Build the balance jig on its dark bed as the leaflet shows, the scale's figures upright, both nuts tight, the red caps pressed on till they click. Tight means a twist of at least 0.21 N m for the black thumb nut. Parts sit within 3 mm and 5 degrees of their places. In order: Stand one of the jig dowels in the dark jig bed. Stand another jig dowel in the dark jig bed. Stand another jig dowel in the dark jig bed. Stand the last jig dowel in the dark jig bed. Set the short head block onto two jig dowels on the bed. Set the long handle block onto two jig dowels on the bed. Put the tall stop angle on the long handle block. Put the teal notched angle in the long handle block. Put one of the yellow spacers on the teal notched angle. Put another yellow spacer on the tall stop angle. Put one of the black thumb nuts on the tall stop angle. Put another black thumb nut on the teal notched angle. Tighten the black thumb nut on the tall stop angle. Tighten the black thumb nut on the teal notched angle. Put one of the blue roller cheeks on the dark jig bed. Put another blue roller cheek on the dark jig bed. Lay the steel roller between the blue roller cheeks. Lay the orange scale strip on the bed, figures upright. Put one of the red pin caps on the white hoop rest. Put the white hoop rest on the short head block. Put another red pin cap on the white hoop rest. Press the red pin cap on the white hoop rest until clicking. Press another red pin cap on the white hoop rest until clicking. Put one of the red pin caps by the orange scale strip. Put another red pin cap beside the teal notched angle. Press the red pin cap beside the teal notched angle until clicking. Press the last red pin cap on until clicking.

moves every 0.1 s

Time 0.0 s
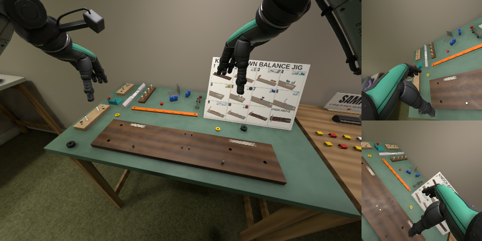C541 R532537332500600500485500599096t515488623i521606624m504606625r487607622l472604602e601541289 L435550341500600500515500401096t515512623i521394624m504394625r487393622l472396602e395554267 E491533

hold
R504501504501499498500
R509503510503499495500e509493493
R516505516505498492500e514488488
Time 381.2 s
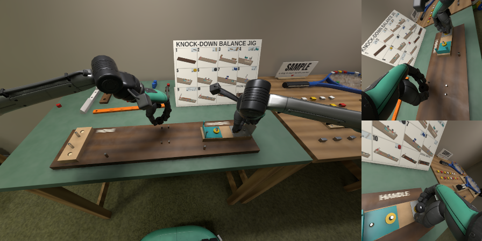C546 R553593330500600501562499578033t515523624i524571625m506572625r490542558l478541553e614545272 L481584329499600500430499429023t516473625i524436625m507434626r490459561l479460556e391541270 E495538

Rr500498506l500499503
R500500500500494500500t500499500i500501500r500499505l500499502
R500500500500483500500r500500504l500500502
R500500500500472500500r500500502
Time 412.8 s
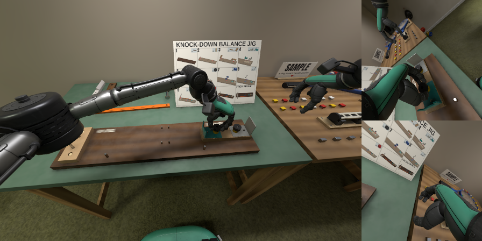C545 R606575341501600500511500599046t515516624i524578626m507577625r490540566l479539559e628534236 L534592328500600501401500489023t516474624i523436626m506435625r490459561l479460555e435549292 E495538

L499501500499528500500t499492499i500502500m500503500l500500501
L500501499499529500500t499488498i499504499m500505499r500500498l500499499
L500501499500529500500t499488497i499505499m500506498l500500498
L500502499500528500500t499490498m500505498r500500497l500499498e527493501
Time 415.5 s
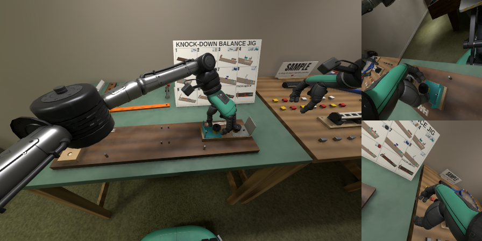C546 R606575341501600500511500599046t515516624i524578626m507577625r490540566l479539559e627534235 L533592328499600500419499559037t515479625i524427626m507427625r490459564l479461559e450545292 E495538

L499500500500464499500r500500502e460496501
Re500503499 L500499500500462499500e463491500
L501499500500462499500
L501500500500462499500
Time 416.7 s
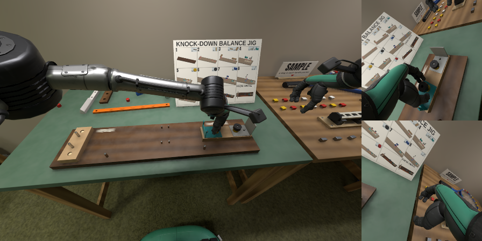C546 R606575341501600500511500599046t515516624i524578626m507577625r490540566l479539559e627534236 L534593328500600500453500412036t515479625i524428626m507427625r490459566l479461559e439526292 E495538

L501498500500461500500e531500501
L500501500500461501500e530518502
L500499501500462501500e529533501
L499501499499465501500e528533499
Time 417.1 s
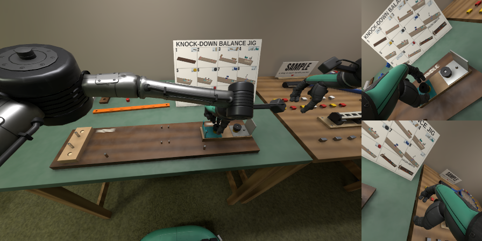C546 R606575341501600500511500599046t515516624i524578626m507577625r490540566l479539559e627534235 L534592329501600501506501400036t515479625i524428626m507427625r490459566l479461559e450532293 E495538

L499501499499471501500
L499500499500483501500
hold
hold
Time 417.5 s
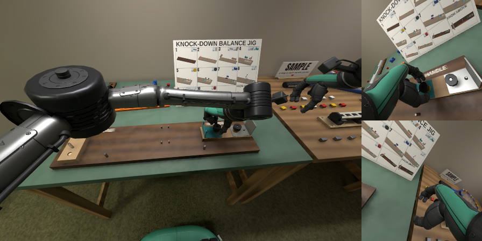C546 R606575341501600500511500599046t515516624i524578626m507577625r490540566l479539559e627534236 L533592328500600501533501406036t515479625i524428626m507427625r490459566l479461559e457537292 E495538

hold
Lt500499500m500501500
L501501499t500496500i500505500m500503500
Lt500494500i500507500m500505500
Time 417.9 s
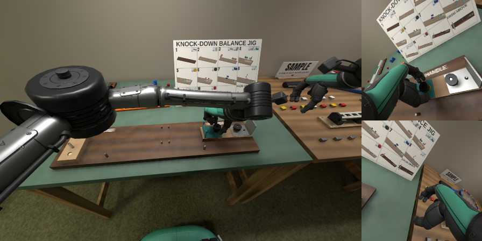C546 R606575341501600500511500599046t515516624i524578626m507577625r490540566l479539559e627534235 L534592328500600501533501406034t515478625i524429626m507428625r490459566l479461559e457537292 E495538

Lm500505500
Lt500498500i500502500m500503500
Lt500495499i499504499m500502499r500500499
Lt500491497i499506498m499504498r500500497l501500497
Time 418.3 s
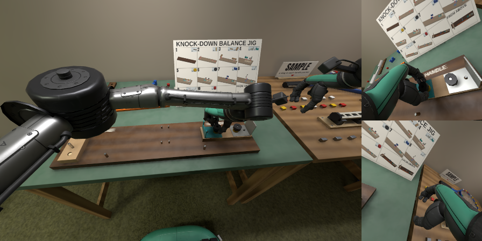C546 R606575341501600500511500599046t515516624i524578626m507577625r490540566l479539559e628534235 L534592328500600501533501406025t515474625i524434626m507432626r490459566l479461559e457537292 E495538

L500499500500501500500t500495499i499504499m499502499
L500499500500509500500t500494499i500504499m500502499r500500497
L500499500500519500500t501492498i499505499m500503499r500500497l500500498e481510502
L500499499500528500500t501490497i499506498m500504498l500500498
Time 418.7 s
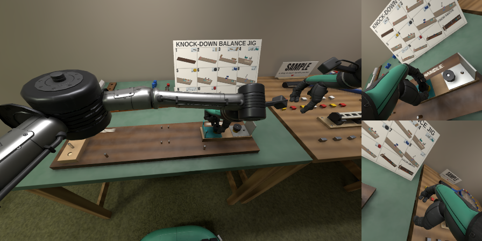C546 R606575341501600500511500599046t515516624i524578626m507577625r490540566l479539559e627535236 L534593328499600500515500401023t516472624i524435626m506433625r491460562l479461556e454539293 E495538

L499500499500532499500t500489497i499507498m500505498r499500497l500500498
L500499500500534499500r499500497l501499498
L500499500500535500500t500487497i499509498m500506499l501499498
L500499500500535500500t500485496i499510498m500507499r500499497l500499498e473499499
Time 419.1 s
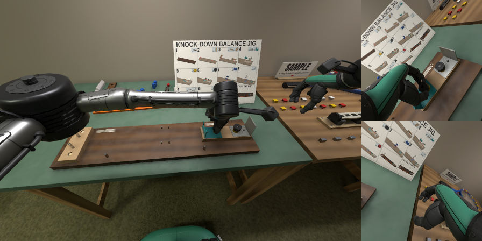C546 R606575341501600500511500599046t515516624i524578626m507577625r490540566l479539559e628534236 L534593328499600501466500406022t516472624i524436625m506434625r490460559l479460553e441541293 E495538

L500499499500535500500m500507498l500499498e476499498
L500499499499535500500t500486496i499508498m500506498r500499498e479501498
L500499499499534499500t500489497i499506498m500504498l500499499e483503498
L500499500500534499500t499491498i499505498m500503499r500499499
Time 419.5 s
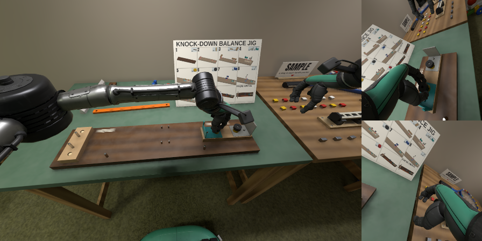C546 R606575341501600500511500599046t515516624i524578626m507577625r490540566l479539559e628534235 L534592328500600500424500434022t516472624i524436626m506434625r490459557l479459551e433540292 E495538

L500499500500535500500t499493498i499504498m500502499
L500499500500535500500t499493499i499504499r500499499
L500500499500535500500r500499500
L500499499500535500500t500490498i500505499m500503499
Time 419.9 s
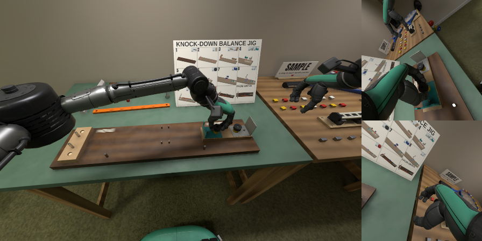C546 R606575341501600500511500599046t515516624i524578626m507577625r490540566l479539559e628534236 L534592328500600501402500480023t515473625i523436626m506434625r490458556l478458551e432544292 E495538

L500500499500535500500e516509501
L500500500500535500500t500492498e521504501
L500499500500535500500t500493498i499504499m500502499e526502501
L500499499500535500500t500494498i499503499e531501501
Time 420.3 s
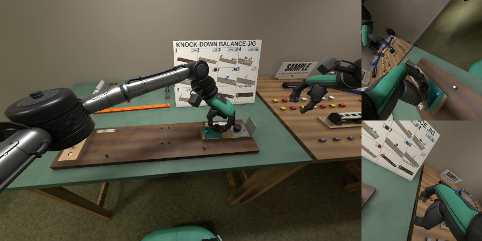C546 R606575341501600500511500599046t515516624i524578626m507577625r490540566l479539559e628534236 L534593328500600500405500530023t515473624i524436626m506434625r490457557l478458551e441547292 E495538

L500500499500534500500m500502500r500500501l500500501e534493501
L500499500500530500500t500493498e534487500
L500499500500525500500t500489498i499505499m500503500e532489498
L500499499500515500500t500487497i499506498m500504498r500500499
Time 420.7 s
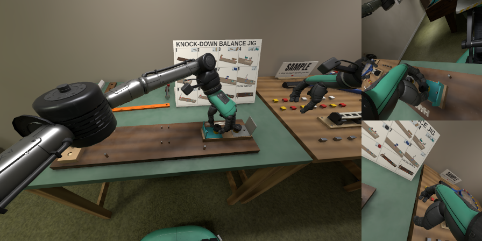C546 R606575341501600500511500599046t515516624i524578626m507577625r490540566l479539559e627534236 L534592328501600500424501565023t515473624i524436625m506434625r490457558l478458552e454544292 E495538

Ll500500499
L500499500501501501500t499489498i499505499m500503499
Lt499490498
Lt499491498
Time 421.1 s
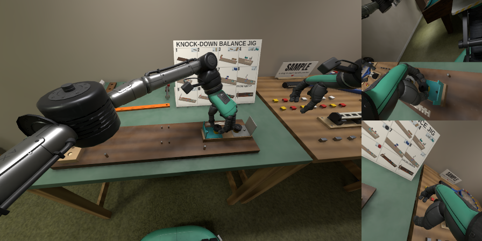C546 R606575341501600500511500599046t515516624i524578626m507577625r490540566l479539559e628534236 L534592328500600500425500566023t515473625i523436626m506434625r490457557l478458551e456543292 E495538

Lt499492498i500505499m500503499
Lt499495498i500503499m500502499
Lt500498500i500501500m500501500
Lt501500500i499499500m500499500
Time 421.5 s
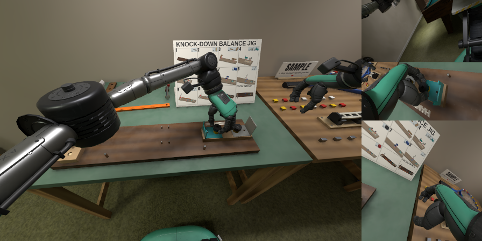C546 R606575341501600500511500599046t515516624i524578626m507577625r490540566l479539559e628534236 L534592328500600500425500566023t515474624i524436626m506434625r490457556l478458551e456543292 E495538

Lt500501500i499498500m500498500
Lt500501500i500497500m500497500
Lt500502500i500497500m500497500
Lt500505500i500493500m500494500r500501501l500501501
Lm500497500r500501504l501501504
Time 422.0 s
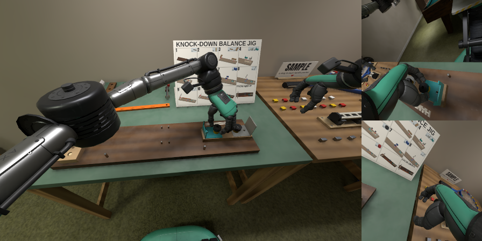C546 R606575341501600500511500599046t515516624i524578626m507577625r490540566l479539559e627534236 L534592328500600500425500566031t516477625i523432626m506430625r490458557l478459551e456543292 E495538

L499500500t500502500m500498500l500501503
Lr500501503l501502503
L500500500500498500500r500501505l501501504
L500500500500488500500r500501505l501501504
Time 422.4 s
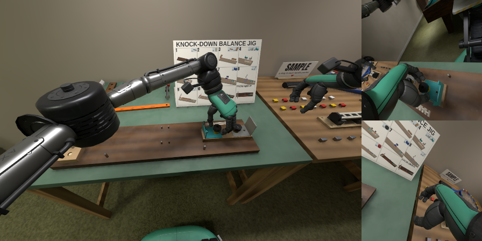C546 R606575341501600500511500599046t515516624i524578626m507577625r490540566l479539559e627534236 L534592328500600500423500564036t516479625i523427626m506428625r490460563l479461557e456543292 E495538

L499500500500476500500
L499500500500466500500i501501500l500500502
L499499500500460499500r500500501e458493501
L500498500500457499500e462485499
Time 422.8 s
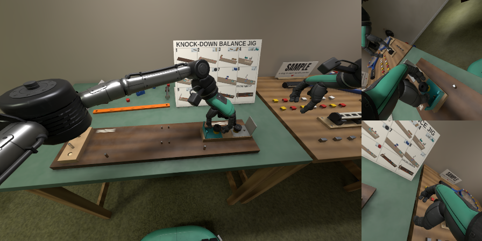C546 R606575341501600500511500599046t515516624i524578626m507577625r490540566l479539559e628534235 L534593328499600500403499526036t516479625i524428626m506428625r490460565l479461559e441543293 E495538

L500499499500457499500e471478498
L501500499500458499500e481472498
L501500500500459499500e490470498
L500500500500459500500e497482499
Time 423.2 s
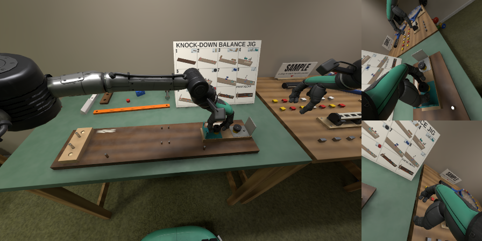C545 R606575341501600500511500599046t515516624i524578626m507577625r490540566l479539559e628534236 L534593328500600500409500459036t516479625i524428626m506428625r490460566l479461559e432533292 E495538

L500499500500459500500e504488500
L500499500500458500500
L500499501500457500500
L501499501500456500500
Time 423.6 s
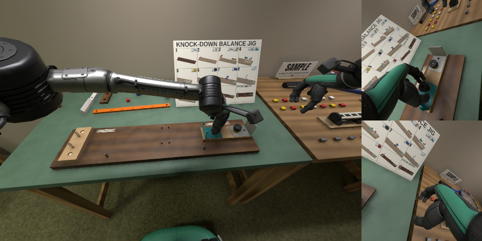C546 R606575341501600500511500599046t515516624i524578626m507577625r490540566l479539559e628534236 L534593328500600500449500414036t516479625i524428626m506428625r490460566l479461559e436528292 E495538

L500499500500456500500e531495501
L500499501501457501500e534503501
L500499501501457501500e534523501
L500500500500460501500e532537500
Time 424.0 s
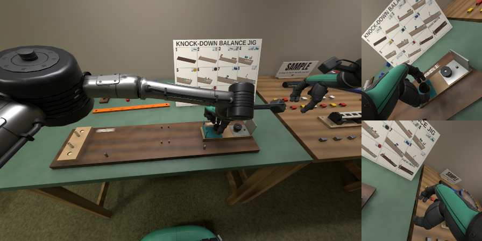C546 R606574341501600500511500599046t515516624i524578626m507577625r490540566l479539559e627534236 L534592329501600501508501400036t516479625i524428626m506428625r490460566l479461559e449531293 E495538

L499500499499466501500e529528497
L499501498499478501500
hold
hold
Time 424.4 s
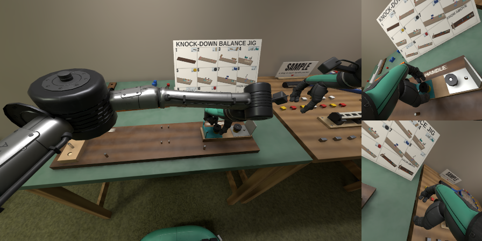C546 R606575341501600500511500599046t515516624i524578626m507577625r490540566l479539559e627534236 L534592328500600501533501406036t516479625i524428626m506428625r490460566l479461559e457538292 E495538

Lt499499500i500501500m500501500
hold
L500501500t500497500i500503500m500502500
Lt500494500i500506500m500505500
L500500500t500494500m500505500
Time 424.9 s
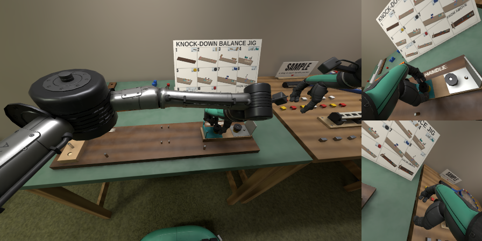C546 R606575341501600500511500599046t515516624i524578626m507577625r490540566l479539559e627534236 L534593328500600500533500406028t515475625i524433626m506431625r490460566l479461559e457538292 E495538

Lm500505500
Lt500496498i499502499m500500499
Lt501492498i499504499m500502499r500500498l500500498
Lt501491498r500500497l501500497
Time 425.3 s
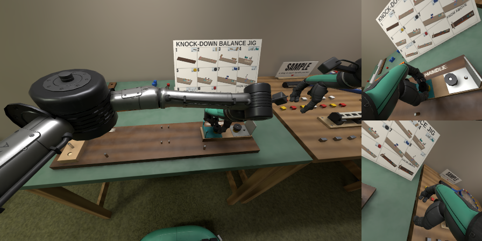C546 R606575341501600500511500599046t515516624i524578626m507577625r490540566l479539559e627534235 L534593328500600500533500406024t515473624i524434625m506433625r490460565l479461558e457538292 E495538

L500499500500508500500t501489497i499505498m500504498
L500499500500518500500t501490497r500500497l501499497e483503502
L499499500500526500500t501490498i499507499m500505499r500500497e475509503
L499499500500531500500t500489498i499507499l500500498
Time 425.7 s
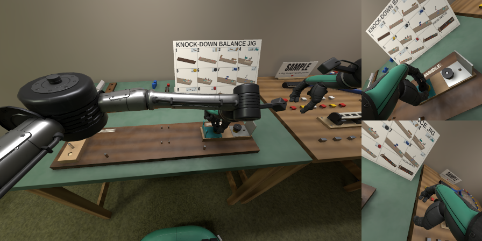C546 R606575341501600500511500599046t515516624i524578626m507577625r490540566l479539559e627534236 L534593328499600500505500400023t516472624i524435626m506434625r491460561l480460555e451540293 E495538

L500500499500534500500t500486496i499509498m500506498r500500497l500500498
L500499499500535500500t500486496i499508498l500500498
L500499499500535499500t500488497i500506498m500504498r499499497l500500498
L500499499500534499500t500489497l500499498e475500498
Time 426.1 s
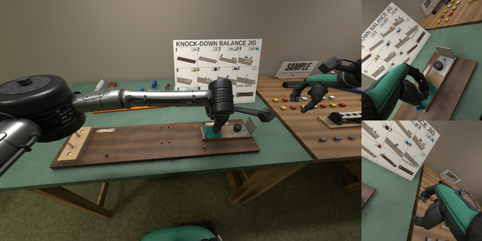C546 R606574341501600500511500599046t515516624i524578626m507577625r490540566l479539559e628534235 L534592328500600501456501410022t515472624i524435626m506434625r490459558l479460553e439541293 E495538

L500499499500534500500t500491498m500504499e479500497
L500499500499535500500i499505499m500504499r500499499l500499499e483501497
L500499500499535500500t500492498r500499499l500499499
L500499500500535499500m500503499
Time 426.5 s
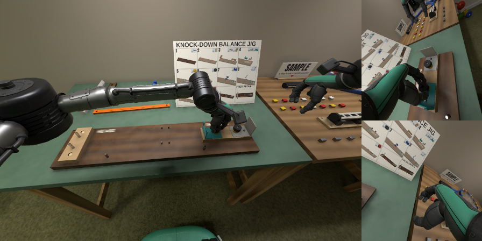C545 R606575341501600500511500599046t515516624i524578626m507577625r490540566l479539559e628534236 L534593328499600500418500443023t515472624i524435626m506434625r490458557l478459551e432542292 E495538

L500499500500534499500t500492498i499504499r500499499
L500499500500534500500t500492498m500502499
L500499499500535500500t500493498r500499500
L500499499500535500500l500500501e514507501
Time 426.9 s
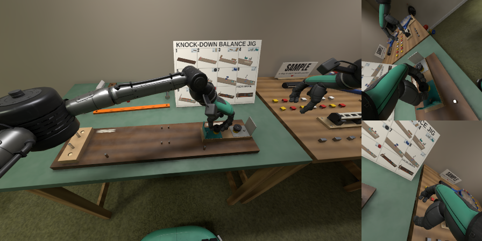C545 R606575341501600500511500599046t515516624i524578626m507577625r490540566l479539559e628534236 L534593328500600500401500489023t515473624i524435626m506434625r490458556l478458551e433546292 E495538

L500500499500535500500r500500501e519504502
L500499500500535500500t500491498i499505499m500503499e525503502
L500499499500535500500t500489498m500504499e530502501
L500499499500535500500t500488497i499506498r500499499l500500499e534493500
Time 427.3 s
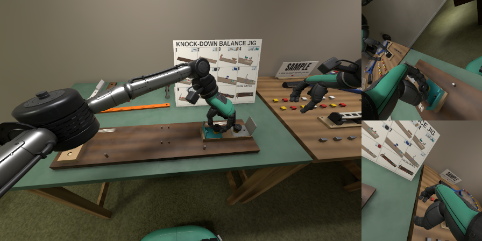C546 R606575341501600500511500599046t515516624i524578626m507577625r490540566l479539559e628534235 L534593328500600500406500533023t515472624i524435626m506434625r490458557l478458552e443547292 E495538

L500499499500532500500t500489497e534487500
L500499500501527500500t500491498i500505499e532489498
L500499500501517500500
Lm500503499
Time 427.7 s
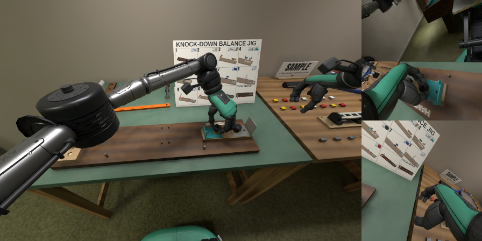C546 R606575341501600500511500599046t515516624i524578626m507577625r490540566l479539559e627534235 L534593328501600500425500566023t515472624i524435626m507434625r490457556l478458551e455544292 E495538

L499500499t500492498i499504499
Lt500493499i499503499m500502500
Lt500494499r500501501l501500501
Lt500495499i499502499m500501500
